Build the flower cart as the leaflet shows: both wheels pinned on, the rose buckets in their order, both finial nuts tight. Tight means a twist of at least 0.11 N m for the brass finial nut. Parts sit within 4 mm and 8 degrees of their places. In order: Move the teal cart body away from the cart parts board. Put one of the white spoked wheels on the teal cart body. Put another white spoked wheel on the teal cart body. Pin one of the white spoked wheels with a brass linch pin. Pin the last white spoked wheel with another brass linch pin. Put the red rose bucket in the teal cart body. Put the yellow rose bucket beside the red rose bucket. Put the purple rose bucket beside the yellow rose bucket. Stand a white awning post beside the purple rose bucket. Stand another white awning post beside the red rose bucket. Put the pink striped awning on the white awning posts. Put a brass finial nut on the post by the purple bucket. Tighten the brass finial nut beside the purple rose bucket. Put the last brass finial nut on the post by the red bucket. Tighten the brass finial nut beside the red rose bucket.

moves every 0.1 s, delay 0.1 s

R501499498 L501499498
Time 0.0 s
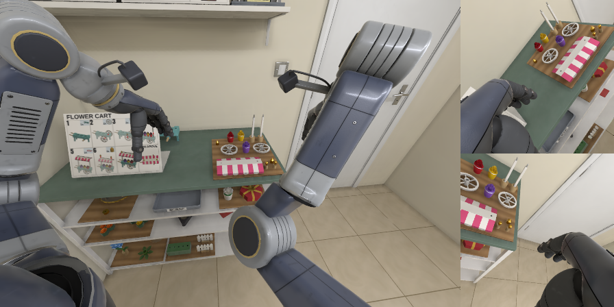C534 R550555338500600500529500596096t515488623i521606624m504606625r487607622l472604602e513568289 L453551336500600500471500404096t515512623i521394624m504394625r487393622l472396602e393556300 E516535

E500510
R501500499 L501499499 E501535
E502566
E503590
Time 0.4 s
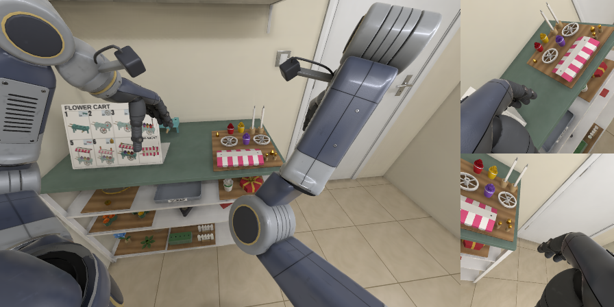C539 R550554339500600500529500596096t515488623i521606624m504606625r487607622l472604602e514566289 L453549337500600500471500404096t515512623i521394624m504394625r487393622l472396602e393554301 E516539

E503594
E502575
E501545
hold
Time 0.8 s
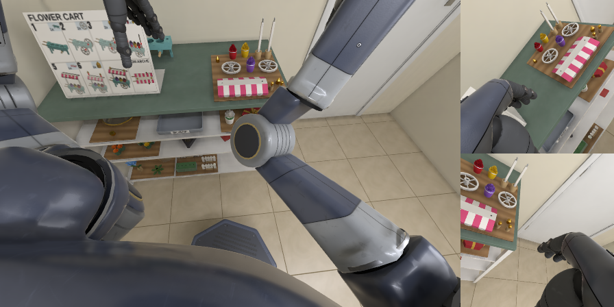C559 R552547343500600500530500595096t515488623i521606624m504606625r487607622l472604602e514560294 L454543342500600500470500405096t515512623i521394624m504394625r487393622l472396602e394548307 E517559

hold
hold
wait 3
E496494
E479473
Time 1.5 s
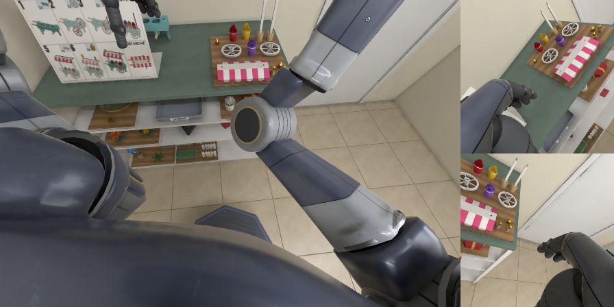C563 R552546344500600500530500595096t515488623i521606624m504606625r487607622l472604602e514559295 L455542343500600500470500405096t515512623i521394624m504394625r487393622l472396602e394547309 E517563

E457445
E440424
E439423
E456445
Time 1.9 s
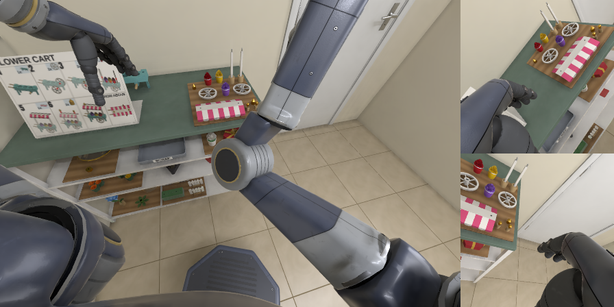C549 R531550348500600500512500599096t515488623i521606624m504606625r487607622l472604602e503563293 L436546330500600500488500401096t515512623i521394624m504394625r487393622l472396602e383551285 E507550

hold
hold
hold
hold
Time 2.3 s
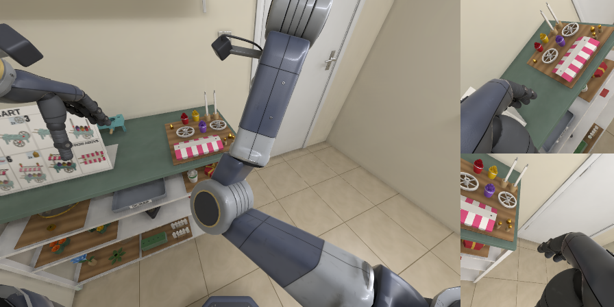C541 R517553349500600500501500600096t515488623i521606624m504606625r487607622l472604602e496566291 L425548320500600500499500400096t515512623i521394624m504394625r487393622l472396602e377553269 E500541

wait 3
R501496499e500496500 L501496498e500497500
R501489499e500489500 L501489498e500490500
R501481498e500482500 L501481499e500482500
R501475498e501477501 L501475499e501477501
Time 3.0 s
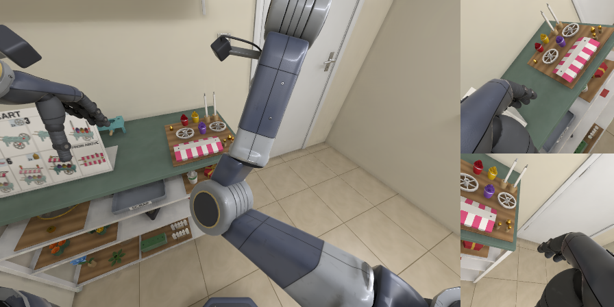C541 R517553349500600500500500600096t515488623i521606624m504606625r487607622l472604602e496566291 L425548320500600500500500400096t515512623i521394624m504394625r487393622l472396602e377553269 E500541

R501473499e501475502 L502474499e501476502
R502476499e501477501 L502475499e501477502
R502479499e500479500 L501478499e500479500
R501480499e500480500 L501480498e500481500
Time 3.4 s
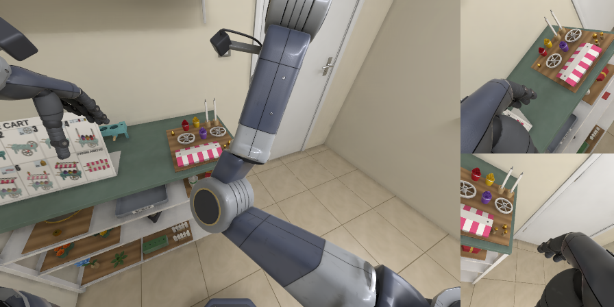C541 R517551349500600500500500600096t515488623i521606624m504606625r487607622l472604602e496564292 L425547320500600500500500400096t515512623i521394624m504394625r487393622l472396602e378552269 E500541

R500483498e500483499 L501483498e499484500
R501490498e499490499 L501490499e499490499
L501497499
hold
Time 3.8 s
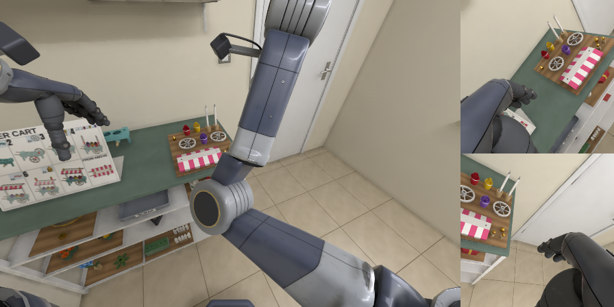C541 R517552349500600500500500600096t515488623i521606624m504606625r487607622l472604602e496565291 L425548320500600500499500400096t515512623i521394624m504394625r487393622l472396602e377553269 E500541

hold
hold
hold
B502502502
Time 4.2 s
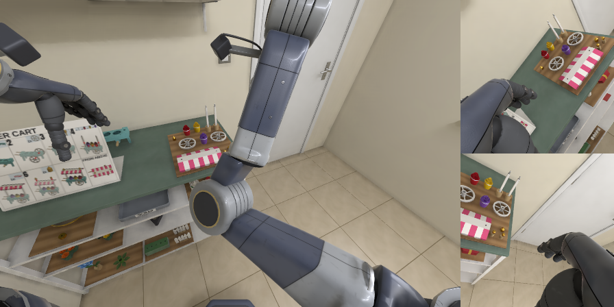C541 R517553349500600500500500600096t515488623i521606624m504606625r487607622l472604602e496565291 L425548320500600500500500400096t515512623i521394624m504394625r487393622l472396602e377553269 E500541

B508506507
B517512513
B526518519
B533524525
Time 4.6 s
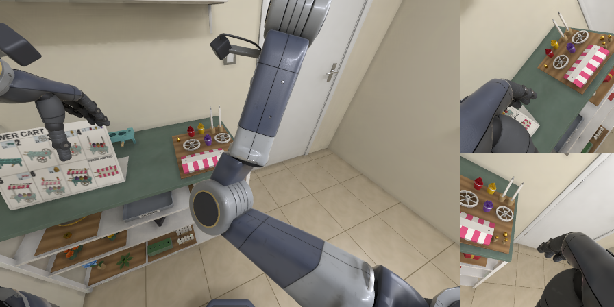C541 R517552350500600500500500600096t515488623i521606624m504606625r487607622l472604602e496565291 L424548320500600500500500400096t515512623i521394624m504394625r487393622l472396602e378553270 E500541

B538529530
B543533534
B548536537
B551539540
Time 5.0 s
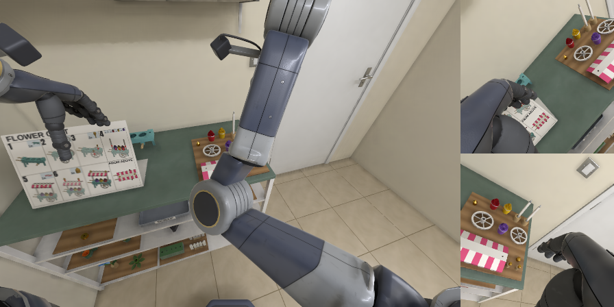C541 R517553349500600500500500600096t515488623i521606624m504606625r487607622l472604602e498565289 L424548320500600500500500400096t515512623i521394624m504394625r487393622l472396602e380553268 E500541

B552540541
B552541542
B552540541
B550538539
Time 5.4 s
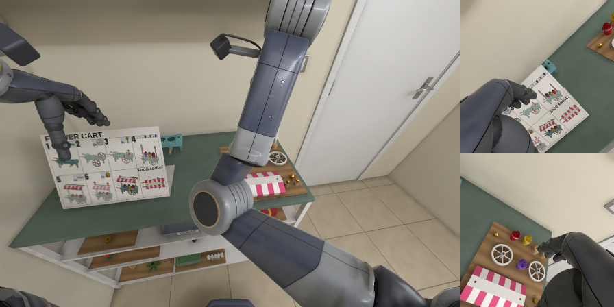C541 R517553349500600500500500600096t515488623i521606624m504606625r487607622l472604602e499565288 L424548320500600500500500400096t515512623i521394624m504394625r487393622l472396602e380553267 E500541

B546535536
B541531532
B535526528
B529521523
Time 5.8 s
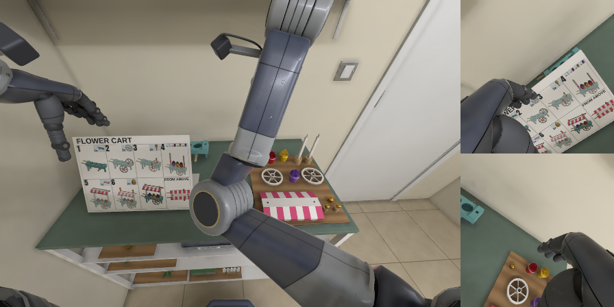C541 R517553348500600500500500600096t515488623i521606624m504606625r487607622l472604602e499565288 L425548319500600500500500400096t515512623i521394624m504394625r487393622l472396602e380553267 E500541

B521516517
B513510510
B506504504
hold
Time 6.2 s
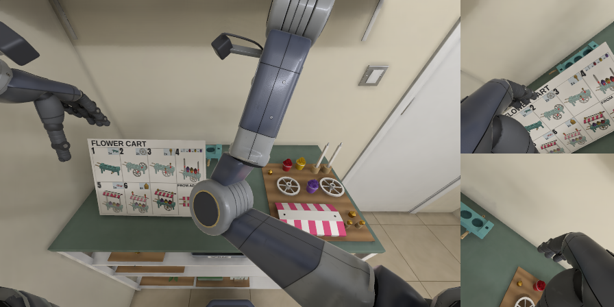C541 R518552348501600500500500600096t515488623i521606624m504606625r487607622l472604602e497565290 L425548319500600500500500400096t515512623i521394624m504394625r487393622l472396602e379553268 E500541

hold
hold
hold
hold
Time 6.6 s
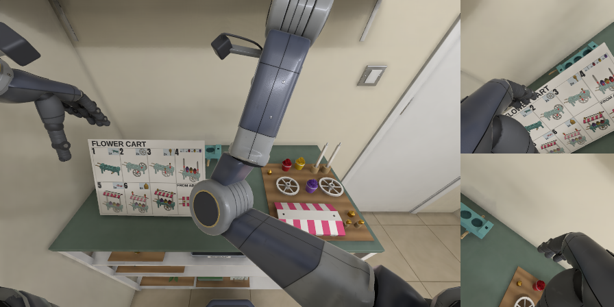C541 R517552349500600500500500600096t515488623i521606624m504606625r487607622l472604602e496565292 L425548320500600500499500400096t515512623i521394624m504394625r487393622l472396602e377553269 E500541

hold
hold
hold
R502506504501500503500e496501495
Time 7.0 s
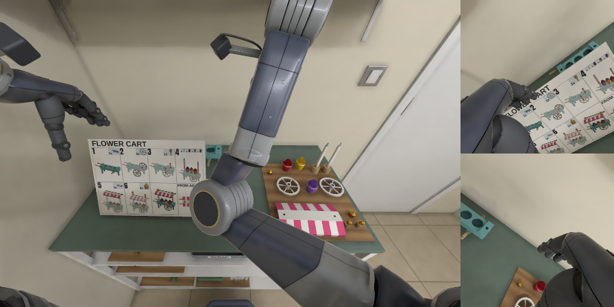C541 R517552349500600500500500600096t515488623i521606624m504606625r487607622l472604602e496565291 L425548320500600500500500400096t515512623i521394624m504394625r487393622l472396602e377553269 E500541

R501514511502500505500e493501492
R501521517503501507500e491502489
R500526521503501509500e493504491
R499528523504501510500
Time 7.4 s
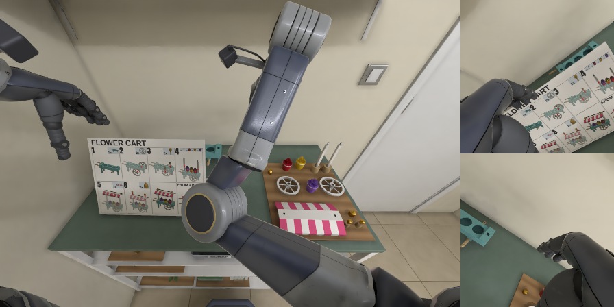C541 R517559355491600503501497600096t515488623i521606624m504606625r487607622l472604602e493565288 L425547320500600500500500400096t515512623i521394624m504394625r487393622l472396602e378553269 E500541

R498530525504501510500
R498529525504501510500 L501499499
R497529524503501509500
R496528523503501508500
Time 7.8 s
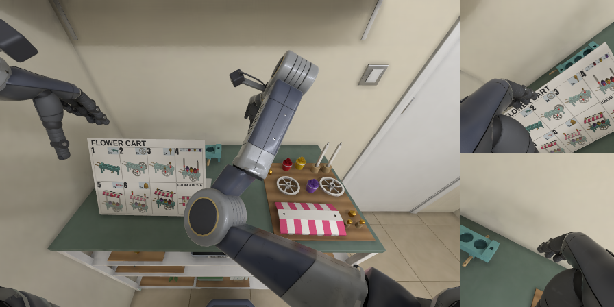C541 R515572367477597508503493600096t515488623i521606624m504606625r487607622l472604602e493571288 L425547320500600500500500400096t515512623i521394624m504394625r487393622l472396602e378552269 E500541

R494527523503501508500
R493527522502501507500
R493528522501501505500
R492527521501501505500
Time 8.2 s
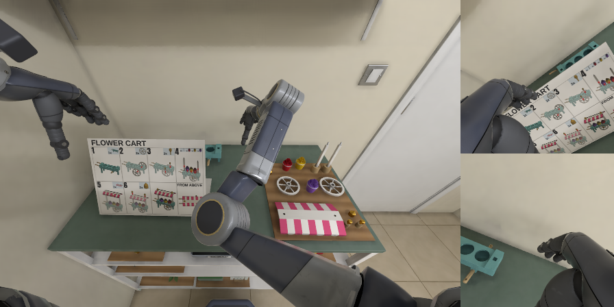C541 R511584378466594511505491599096t515488623i521606624m504606625r487607622l472604602e495577289 L424547320500600500500500400096t515512623i521394624m504394625r487393622l472396602e378552269 E500541

R489525520501500505500
R484525520501500504500
R480525521501500504500
R477525521501500504500
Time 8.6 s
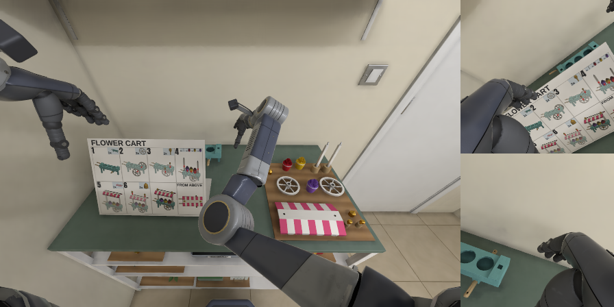C541 R505596387460591511506490599096t515488623i521606624m504606625r487607622l472604602e498582290 L424547320500600500500500400096t515512623i521394624m504394625r487393622l472396602e377552269 E500541

R476524520501501504500
R475524520501501503500
R475523520501500502500
R475520517500500502500
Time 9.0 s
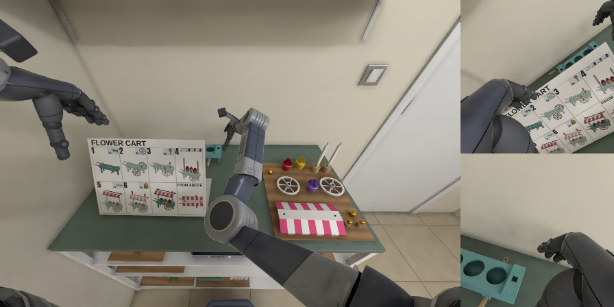C541 R495606396456589512507490599096t515488623i521606624m504606625r487607622l472604602e501584291 L424547320500600500500500400096t515512623i521394624m504394625r487393622l472396602e378552269 E500541

R477516514500500502500e507496507
R482512510
R488508507
R494504503
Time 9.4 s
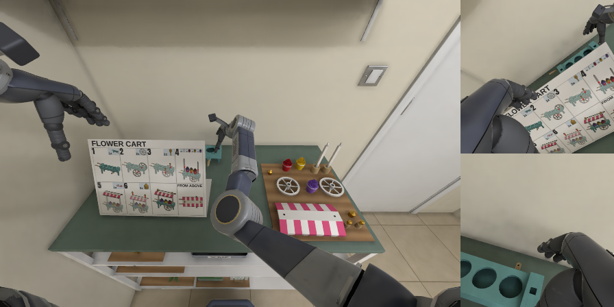C541 R484615403454588511507491599096t515488623i521606624m504606625r487607622l472604602e504584294 L425548320500600500500500400096t515512623i521394624m504394625r487393622l472396602e377553268 E500541

R499499500
hold
hold
hold
hold
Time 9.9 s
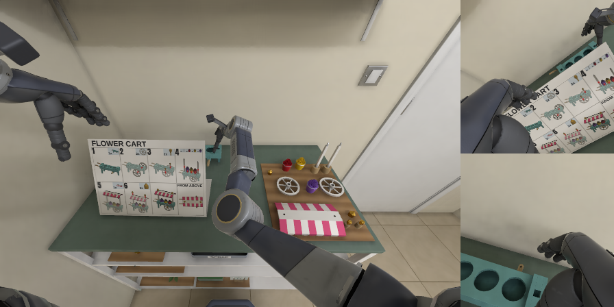C541 R483616404454588511507491599096t515488623i521606624m504606625r487607622l472604602e504584295 L425548320500600500500500400096t515512623i521394624m504394625r487393622l472396602e377553268 E500541

R502499498
hold
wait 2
R498502500
R495505502499499501500
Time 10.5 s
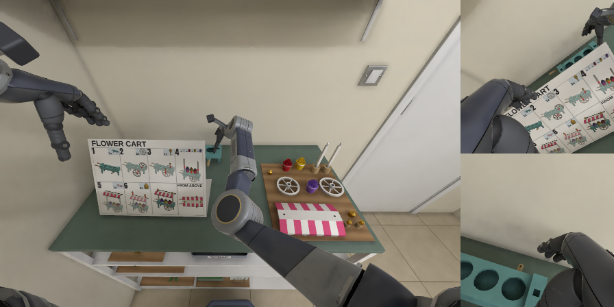C541 R483615404454588512507491599096t515488623i521606624m504606625r487607622l472604602e504584294 L425548320500600500500500400096t515512623i521394624m504394625r487393622l472396602e377553268 E500541

R493509503498498501500
R492511504
R492513503499499500500
R492515503
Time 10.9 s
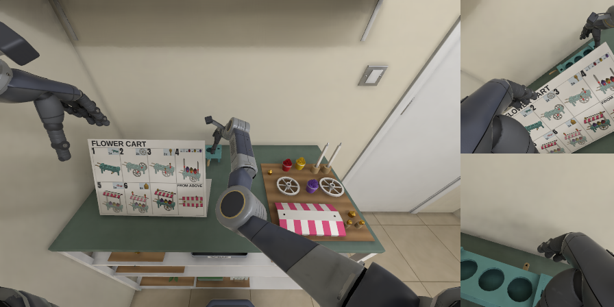C541 R480620405453588509505493600096t515488623i521606624m504606625r487607622l472604602e507584297 L425548320500600500500500400096t515512623i521394624m504394625r487393622l472396602e377553268 E500541

R493516501
R495517500
R496516499
R498514499
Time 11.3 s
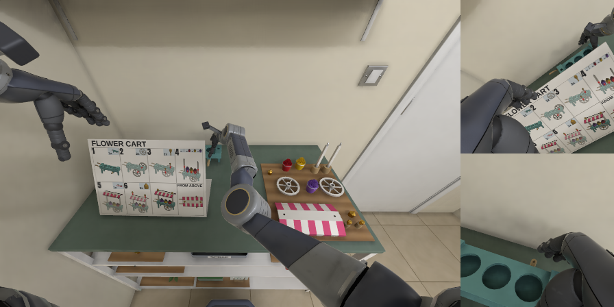C541 R476627407453588508504494600096t515488623i521606624m504606625r487607622l472604602e509585299 L425548320500600500500500400096t515512623i521394624m504394625r487393622l472396602e377553268 E500541

R499511499
R500508499
hold
R500500499
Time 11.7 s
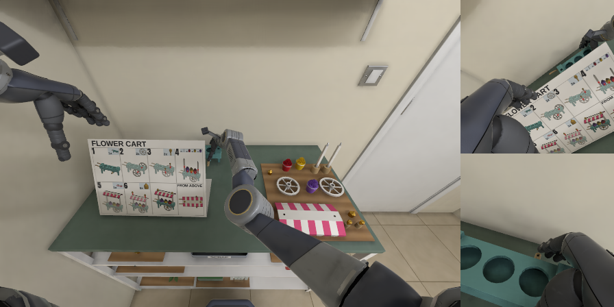C541 R475633407453588508504493600096t515488623i521606624m504606625r487607622l472604602e511587299 L425548320500600500500500400096t515512623i521394624m504394625r487393622l472396602e377553268 E500541

hold
hold
hold
R502499498
Rt500504501i500495501m500495500r500495500l500497502
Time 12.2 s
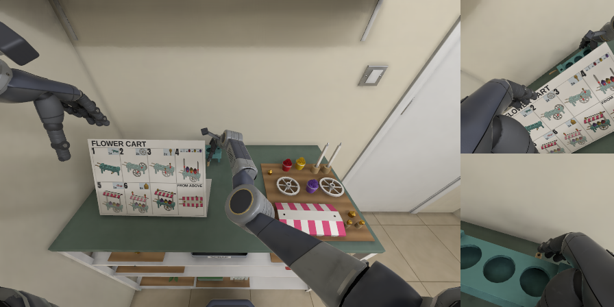C541 R475633407453588508504493600096t515488623i521606624m504606625r487607622l472604602e511587299 L425548320500600500500500400096t515512623i521394624m504394625r487393622l472396602e377553268 E500541

hold
Ri500494501m500495500r500495500l500497502
Rt500507500i500494500m500495500r500495500l500496502
Rt500506500m500495500r500495500
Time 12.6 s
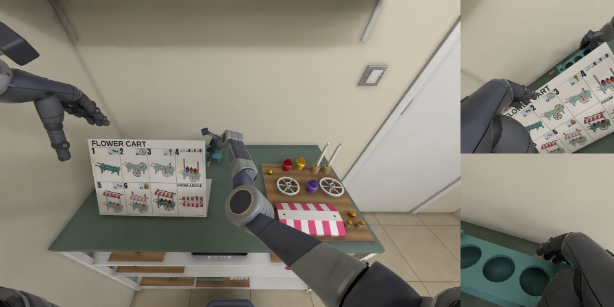C541 R475633407453588508504493600093t515492624i521599626m504601625r488601622l472601604e511587299 L425548320500600500500500400096t515512623i521394624m504394625r487393622l472396602e377553268 E500541

Rt500505500i500496500m500495500r500495500l500497501
Rt500506500i500495500m500495500r500495500
Rt500506500i500495500m500495500r500495500
Rt500506500i500496500m500495500r500495500l501494503
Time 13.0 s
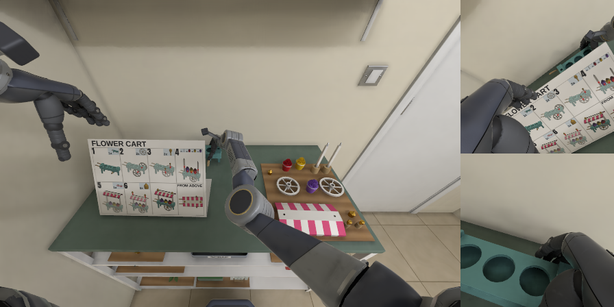C541 R475633407453588508504493600078t515500624i521592625m504594625r488594622l472597606e511587299 L425548320500600500500500400096t515512623i521394624m504394625r487393622l472396602e377553268 E500541

Rt500502500i500495500m500495500r500495500l501486504
Rt500500501i500495500m500495500r500495500l501488503
Rt499501500i500495500m500495500r500495500l500496501
Rt499501500i500495500m500495500r500495500
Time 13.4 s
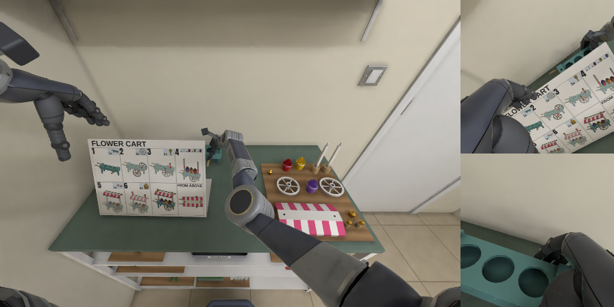C541 R475633407453588508504493600072t516501624i521587625m504589625r488589622l473587609e511587299 L424548320500600500500500400096t515512623i521394624m504394625r487393622l472396602e377553268 E500541

Rt499500500i500495500m500495500r500495500
Ri500495500m500495500r500495500
Ri500501500m500495500r500495500
Rt500501500m500495500r500495500
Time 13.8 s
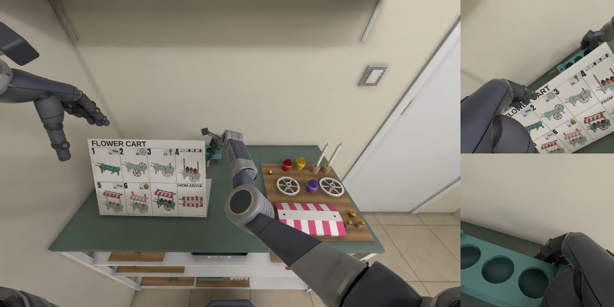C541 R475633407453588508504493600068t515499624i521582625m504582625r488582622l472589609e511587299 L424548320500600500500500400096t515512623i521394624m504394625r487393622l472396602e377553268 E500541

R501498498t500510501i500496500m500499500r500499500l500498500
R502495498t501527500i500487499m500496499r500498500
R502492498t502542496i500480497m500492498r500496499l500497501
R503488499t502543494i499479496m500489497r500494499l500497501
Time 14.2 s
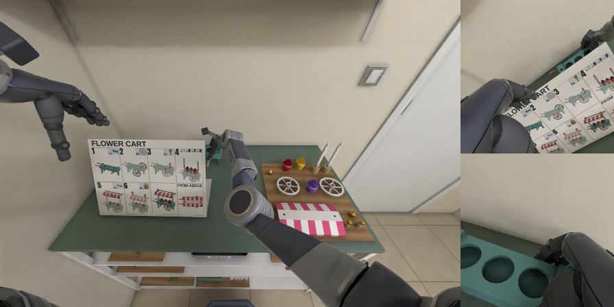C541 R475632407453588508504494600065t515502625i521582626m504582625r487582622l472587609e511587299 L424548320500600500500500400096t515512623i521394624m504394625r487393622l472396602e377553268 E500541

R504488498i499478496m500488497
R507489497l501499500
R511490495500502501500t501542493
R517491495500504501500r501494500e493501494
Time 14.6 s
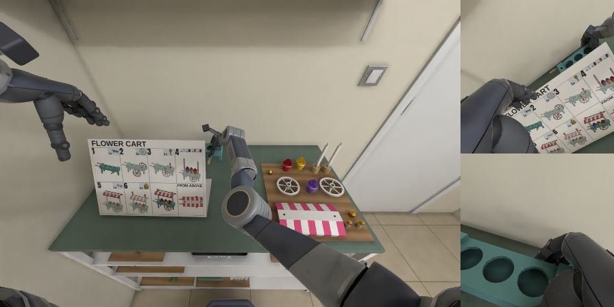C541 R477628406453588508505493600064t516503625i520582625m503581625r487581621l473585610e510586298 L425548320500600500500500400096t515512623i521394624m504394625r487393622l472396602e377553268 E500541

R521493494500506501500
R523495494500507500500
R521497494499506500500
R517497495500505500500
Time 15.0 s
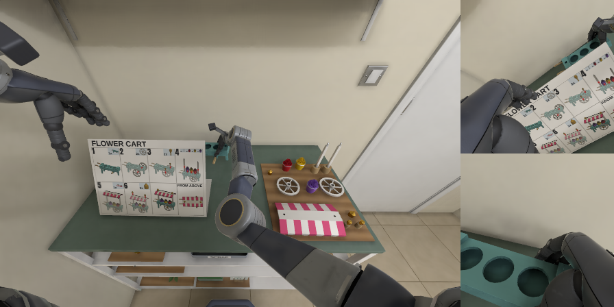C541 R485626404454588512513493599063t516503625i520582625m503581625r488581622l473585610e506588294 L425548320500600500500500400096t515512623i521394624m504394625r487393622l472396602e377553268 E500541

R511498496500503501500t500542494m501488498l499500500
R505498497
hold
R501498499500500500500
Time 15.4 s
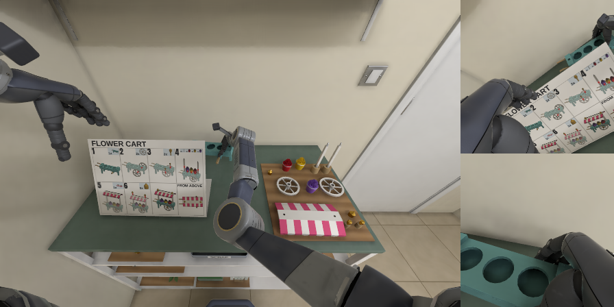C541 R489626403454588514518494598064t515503625i520582625m504581625r488581622l472585609e505590292 L424548320500600500500500400096t515512623i521394624m504394625r487393622l472396602e377553268 E500541

hold
hold
R506499496500503501500
R511499493501506501500
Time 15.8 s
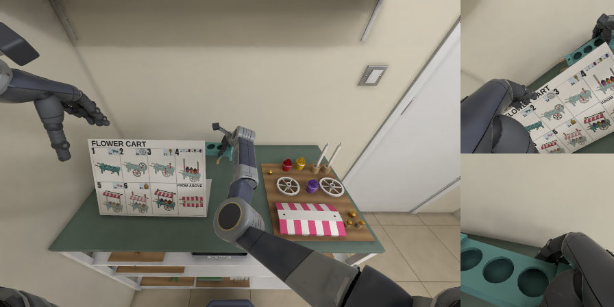C541 R490625403454588514518494598064t515503625i520582625m504581625r488581622l472585609e505590293 L424548320500600500500500400096t515512623i521394624m504394625r487393622l472396602e377553268 E500541

R515499490501509500500
R518498488500511500500
R520499485500512500500e490507484
R520499482500513500500t500542493i500478496l500499500
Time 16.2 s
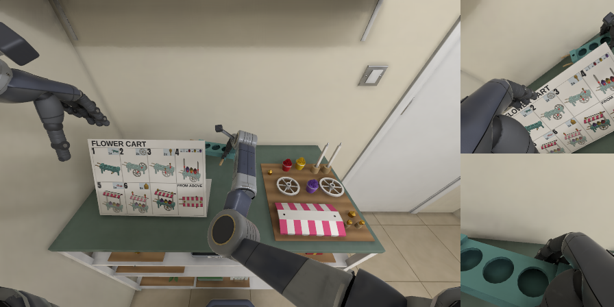C541 R497625399457588521532493594064t515503625i520582625m504581625r488581622l472585609e502593287 L424548320500600500500500400096t515512623i521394624m504394625r487393622l472396602e377553268 E500541

R517499481500514500500
R515498481500514501500
R512500480500513501500
R510500479500513500500
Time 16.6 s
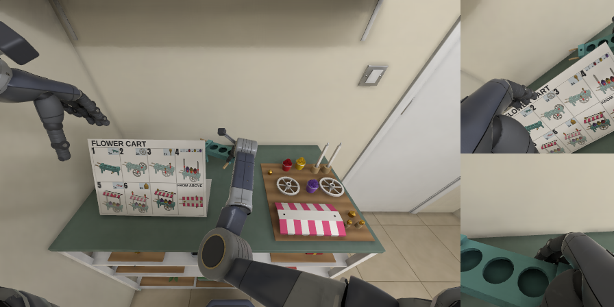C541 R504625392462588530552493585064t515503625i521582625m504582625r488581622l472585609e497597279 L425548320500600500500500400096t515512623i521394624m504394625r487393622l472396602e377553269 E500541

R507501477500513500500
R506500475500513500500
R505500472500514500500e492505475
R505499471500514500500
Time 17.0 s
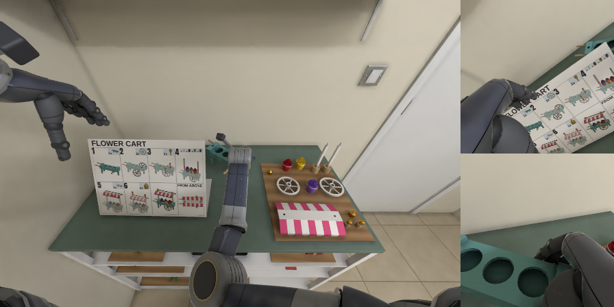C541 R507626382469588537568493573064t515503625i521582625m504582625r488581622l472585609e494601268 L425548320500600500500500400096t515512623i521394624m504394625r487393622l472396602e377553269 E500541

R504499470500513500500
R503499469500513500500
R501499469500513501500
R500499470500514501500e497502478
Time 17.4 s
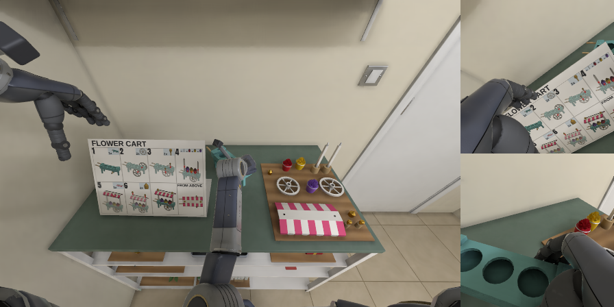C541 R508626369478588543582493557063t515503625i521582625m504582625r488581622l472585609e492604257 L425548320500600500500500400096t515512623i521394624m504394625r487393622l472396602e377553269 E500541

R499500470499514500500
R498501469499514500500
R497501469500514500500
R496501469500514500500
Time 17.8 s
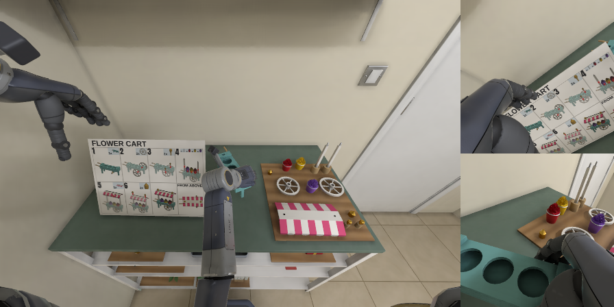C541 R508626356487588546592493538063t515503625i521582625m504582625r488581622l472585609e491606247 L425548320500600500500500400096t515512623i521394624m504394625r487393622l472396602e378553269 E500541

R495500467500514500500e500499481
R494500466500513500500
R494500466500511500500
R495500466500511500500
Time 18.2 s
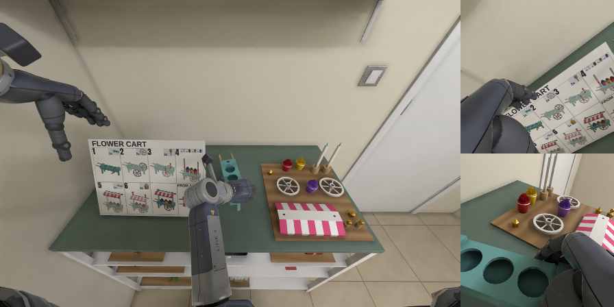C541 R506627342497587548598493519063t515503625i521582625m504582625r488581622l472585609e492607238 L425548320500600500500500400096t515512623i521394624m504394625r487393622l472396602e378553269 E500541

R494501464499511500500e501498480
R494501463499510500500
R495501466500508500500
R496501471500506500500
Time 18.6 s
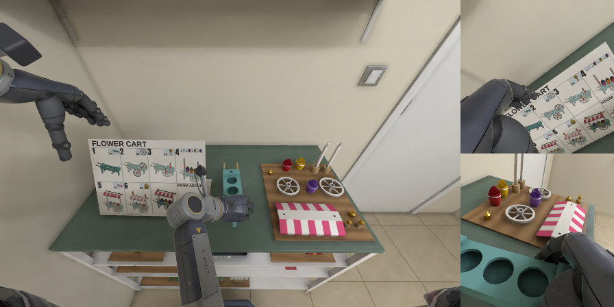C541 R504627327504588548600493503063t514503625i521582625m504582625r488581622l472585609e494607229 L425548320500600500500500400096t515512623i521394624m504394625r487393622l472396602e378553269 E500541

R498502479500504500500
R499504486500503500500e501499492
R500506491
R499507494
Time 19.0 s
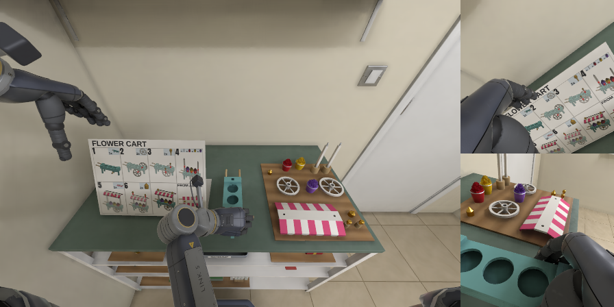C541 R502629319507588548600493497063t515503625i521582625m504582625r488581622l472585609e496608223 L425548320500600500500500400096t515512623i521394624m504394625r487393622l472396602e378553269 E500541

R500506497
R500506498
R501505499
R501504500
